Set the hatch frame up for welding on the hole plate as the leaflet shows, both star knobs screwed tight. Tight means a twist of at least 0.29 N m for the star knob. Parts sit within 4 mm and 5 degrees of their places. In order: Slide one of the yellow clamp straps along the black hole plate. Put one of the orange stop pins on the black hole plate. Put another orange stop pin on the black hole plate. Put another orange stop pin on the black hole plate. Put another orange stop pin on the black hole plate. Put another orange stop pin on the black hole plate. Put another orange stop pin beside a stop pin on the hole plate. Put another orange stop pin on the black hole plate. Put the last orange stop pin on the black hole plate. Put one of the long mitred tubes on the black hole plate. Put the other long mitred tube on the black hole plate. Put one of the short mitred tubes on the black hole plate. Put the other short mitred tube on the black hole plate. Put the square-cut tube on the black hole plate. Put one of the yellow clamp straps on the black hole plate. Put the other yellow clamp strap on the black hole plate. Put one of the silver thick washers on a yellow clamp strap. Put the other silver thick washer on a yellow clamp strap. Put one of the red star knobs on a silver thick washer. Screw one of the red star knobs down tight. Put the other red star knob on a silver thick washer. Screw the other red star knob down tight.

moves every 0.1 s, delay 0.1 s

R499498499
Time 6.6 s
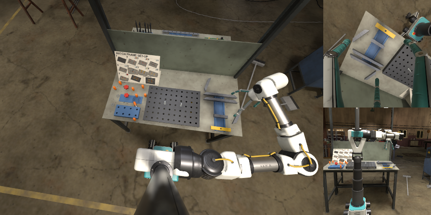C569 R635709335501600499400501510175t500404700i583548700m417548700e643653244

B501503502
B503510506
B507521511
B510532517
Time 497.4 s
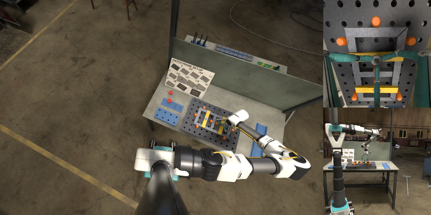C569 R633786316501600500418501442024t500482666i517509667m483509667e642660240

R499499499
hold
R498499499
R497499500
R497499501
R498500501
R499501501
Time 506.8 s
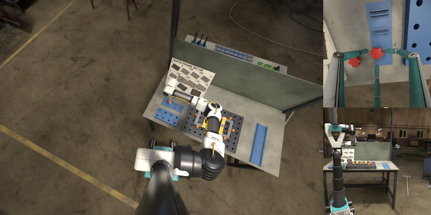C569 R517791383501600500412501452062t500462700i532518699m468518700e581700319

R499499499500501500500
hold
hold
R500504499500500500500t500503499i497498499m504498499
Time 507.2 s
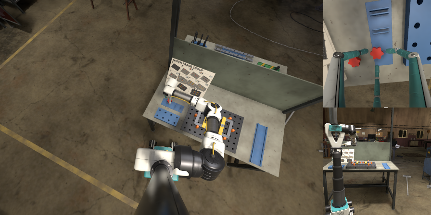C569 R517791383501600500412501453062t500462700i532518699m468518700e581700319

R500509500t500507499i492496499m508495499
R500513499t500504500i497499500m503499500
R500515499t500504500i496498500m504498500
R500514499t500501501i500500501m499501501
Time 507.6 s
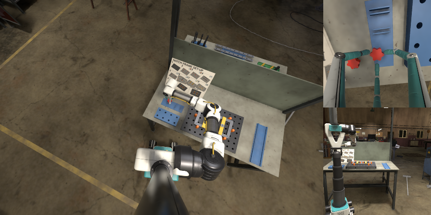C569 R517794383501600499412500453051t500468699i527516699m473516699e580701318

R500513500t500503499i496497499m505497499
Rt500499500i501500500m499500500
Rt500499500
Ri502501501
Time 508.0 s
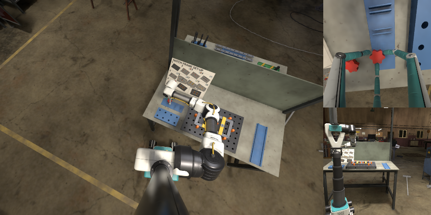C569 R517798383501600499412500453047t500469699i526515699m475514699e579703318

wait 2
R498500498t500504500i496498500m503498500
R498501498t500505499i494497499m506497499
R498501498t500502500i499499500m501500500
Rt500504500i496498500m504498500
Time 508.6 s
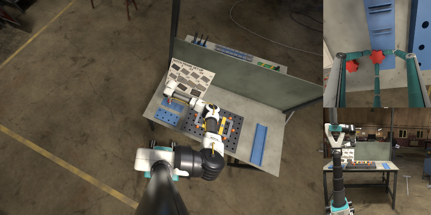C569 R517799383501600500412500453044t500471699i524514699m476514699e578703317

Rt500504499i494497499m505497499
Rt500512497i485491496m515491496
Rt500518495i477486492m523487492
Rt500519494i476486491m524487491
Rm523487492
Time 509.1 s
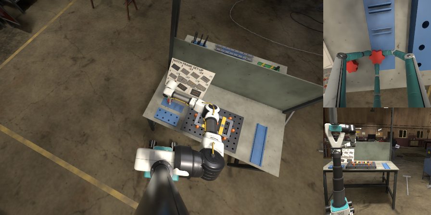C569 R517799383501600500412500453039t500474699i522513699m478513699e578703317

Rt500518495
Rt500517495
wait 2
R500492500
R500484500
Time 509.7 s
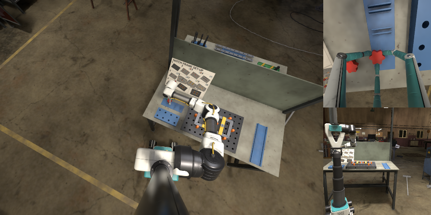C569 R517799383501600499412500453038t500474698i522513699m478513699e578703317

R502472500500499500500
R504464497500498500500e516483504
R513458492500495500500
R523455486500492500500
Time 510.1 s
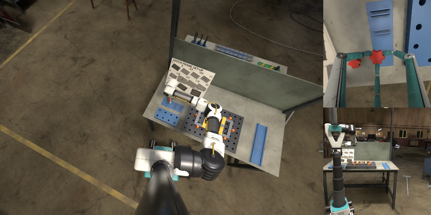C569 R519789383501600500413500451038t500474698i522513699m478513699e584698318

R535457480500488500500
R543459476500485500500
R546464472499483500500
R548468470499483499500
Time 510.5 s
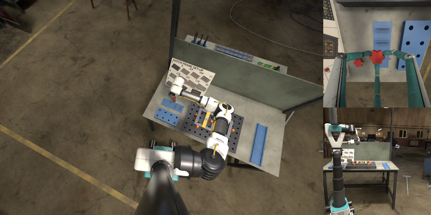C569 R531775376500600501421501438038t500474698i522513699m478513699e599691313

R550476468499484499500
R552483466499485499500
R554490466499486500500
R555495466499487500500
